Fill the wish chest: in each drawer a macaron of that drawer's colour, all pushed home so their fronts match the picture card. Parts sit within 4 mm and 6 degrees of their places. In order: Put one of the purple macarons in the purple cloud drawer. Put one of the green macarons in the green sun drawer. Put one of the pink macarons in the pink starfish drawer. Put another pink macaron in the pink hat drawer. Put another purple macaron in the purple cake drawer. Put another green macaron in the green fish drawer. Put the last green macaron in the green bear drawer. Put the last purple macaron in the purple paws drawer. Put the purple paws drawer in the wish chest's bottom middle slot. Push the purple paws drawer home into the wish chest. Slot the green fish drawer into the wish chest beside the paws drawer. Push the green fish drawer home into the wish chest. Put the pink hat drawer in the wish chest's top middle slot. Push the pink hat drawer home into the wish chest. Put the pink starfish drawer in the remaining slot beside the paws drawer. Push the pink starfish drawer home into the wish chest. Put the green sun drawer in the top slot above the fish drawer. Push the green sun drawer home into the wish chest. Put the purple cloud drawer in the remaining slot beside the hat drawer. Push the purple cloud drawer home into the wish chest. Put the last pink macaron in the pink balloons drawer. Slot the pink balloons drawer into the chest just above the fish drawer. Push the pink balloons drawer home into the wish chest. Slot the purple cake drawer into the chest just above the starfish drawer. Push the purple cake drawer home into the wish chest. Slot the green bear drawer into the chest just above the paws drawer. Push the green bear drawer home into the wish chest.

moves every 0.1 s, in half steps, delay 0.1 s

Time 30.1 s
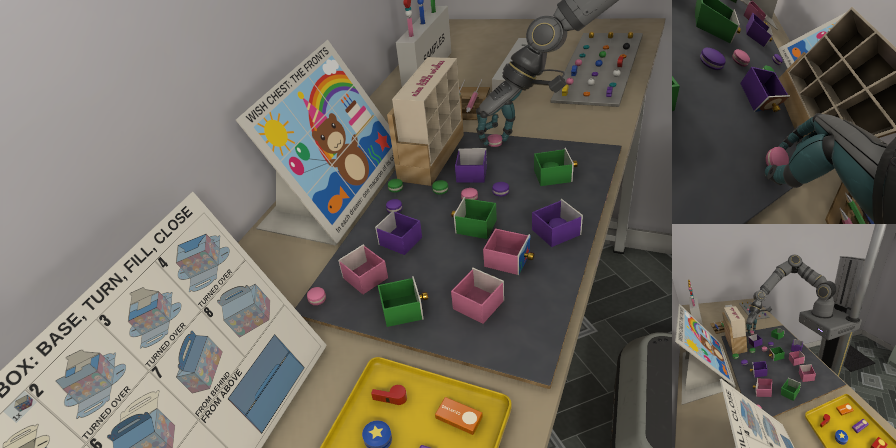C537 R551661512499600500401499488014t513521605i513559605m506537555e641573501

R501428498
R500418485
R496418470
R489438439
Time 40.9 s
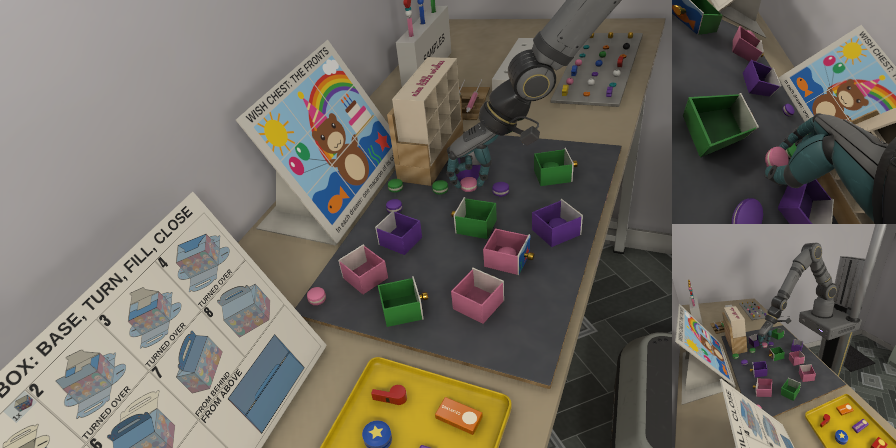C537 R530654470499600501401499514014t512521605i513559605m506538554e611554460

R492436444499494498500
R486460415499492498500
R484482390500490500500
R480494379498490501500e488498443
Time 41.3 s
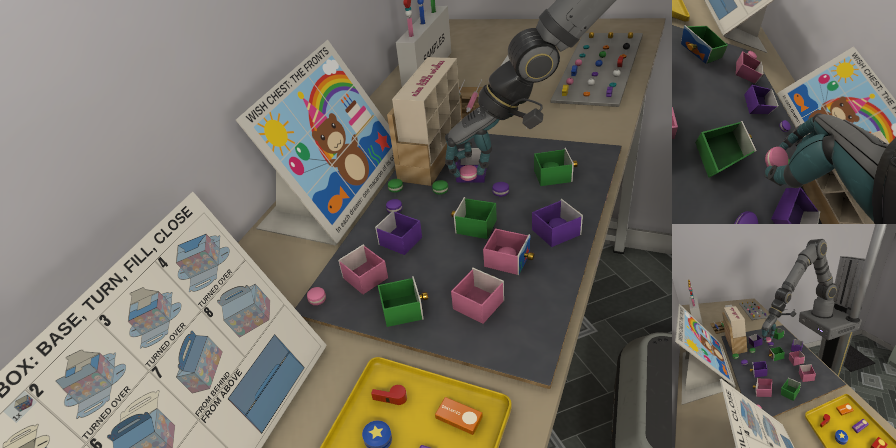C537 R529645459500600501401500511014t512521605i513559605m506538554e616549454

R481500372498490501500e485502440
R480502371498488501500
R480500371500488500500
R478498371500488500500
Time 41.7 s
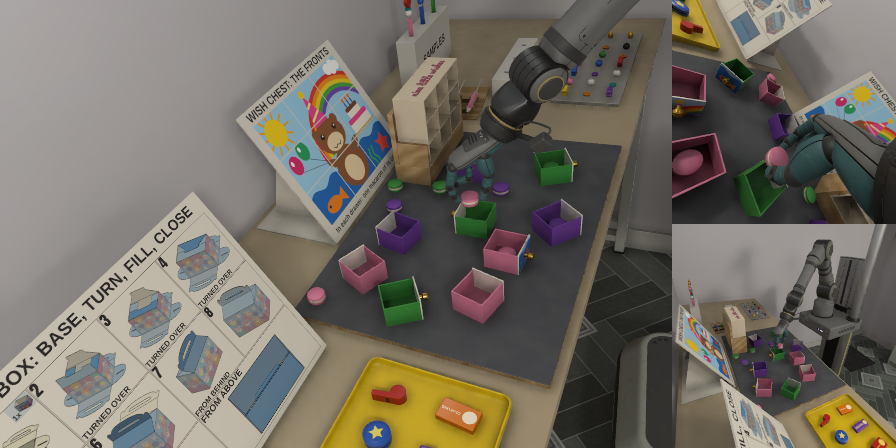C537 R526645442500600501400500506014t512521605i513559605m506538554e614549447

R481496372500490500500
R481494372500490500500
R483496374500490500500
R485498380500488500500
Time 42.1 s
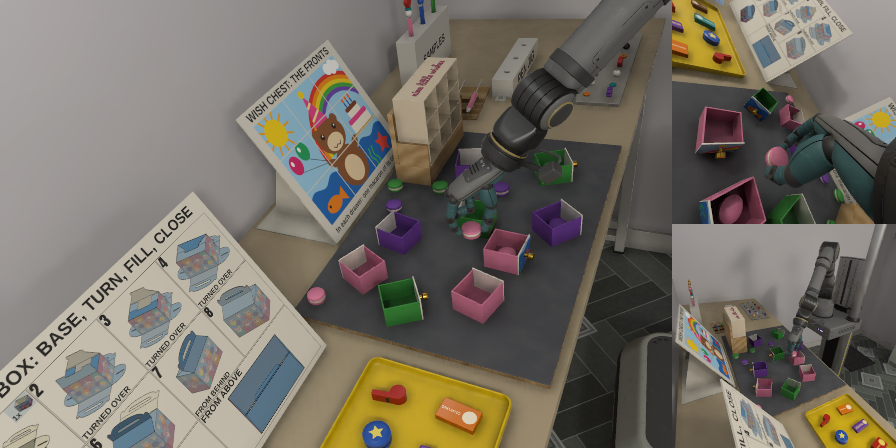C537 R523644422500600501400500500014t512521605i513559605m506538554e612551437

R488512399
R492522427499492502500
R494532458
R497534482
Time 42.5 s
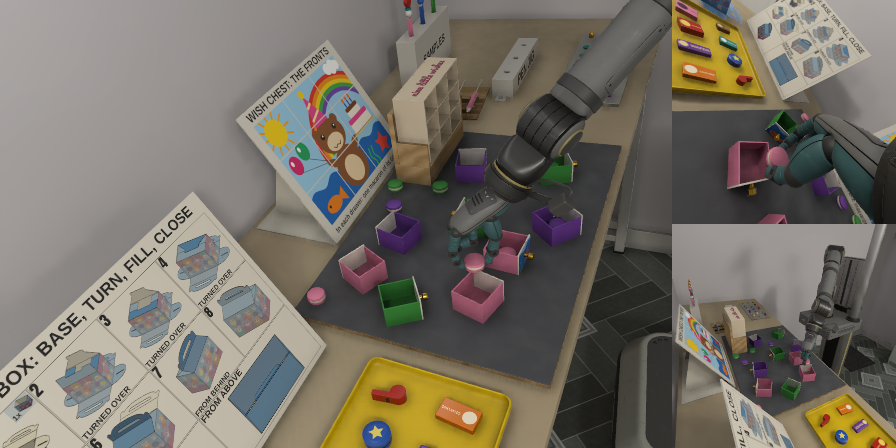C537 R522646407500600501400500496014t512521605i513559605m506538554e610554430

R496524495
R498514501500500500500
Rt502508498
hold
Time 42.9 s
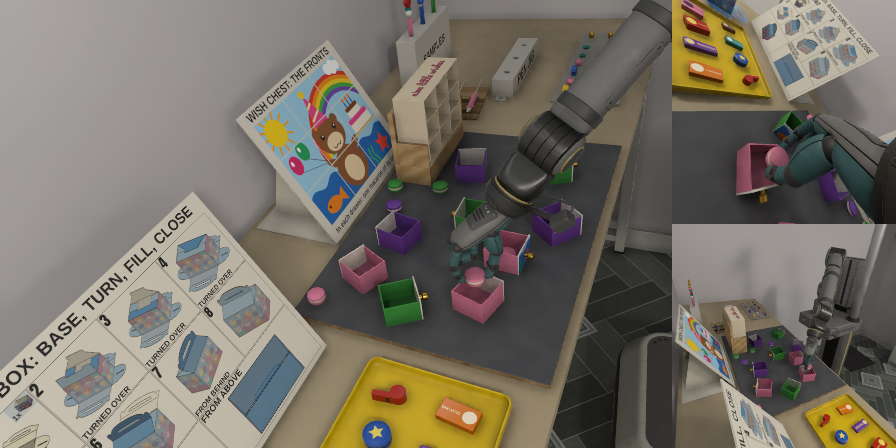C537 R521650405499600501400499495014t512521605i513559605m506538554e608557427

hold
hold
hold
R501500504
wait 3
